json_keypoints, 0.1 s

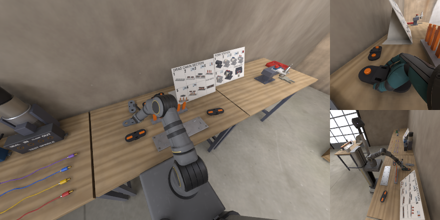R 630 -14 15, 79 1 -61, 0 -100 -1, 33, tips 12 8 105, 13 71 105, 5 37 58. Base. Head -26 49. Camera 11 125 685, 59 -29 -75, -44 -90 0
{"arm": {"points": [535.4, -14.4, 88.3, 630.2, 12.9, 14.9, 630.3, -40.4, 14.6], "thumb": [12.2, 8.0, 104.6], "index": [12.8, 71.1, 105.4], "middle": [5.2, 36.7, 57.8]}, "base": [0.0, 0.0, 0.000], "head": [-0.450, 0.849]}

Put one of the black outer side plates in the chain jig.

{"arm": {"points": [535.4, -13.8, 112.5, 630.2, 5.9, 39.1, 630.2, -32.4, 38.9], "thumb": [13.0, 23.2, 102.9], "index": [13.9, 56.0, 103.9], "middle": [5.2, 36.7, 56.2]}, "base": [0.0, 0.1, 0.000], "head": [-0.448, 0.849]}
